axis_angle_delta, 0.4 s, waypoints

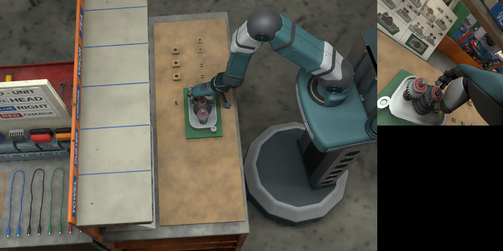R 474 -145 125, 0 0 -100, 93 -37 0, 39, tips 15 19 124, 24 73 125, 7 74 125. Camera 603 628 1827, -3 -37 -93, -98 19 -4

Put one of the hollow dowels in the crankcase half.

position: 0.0 0.0 0.5; gripper: 4.2; thumb: 0.0 0.1 0.0; index: 0.0 0.1 0.0; middle: 0.0 0.0 0.1
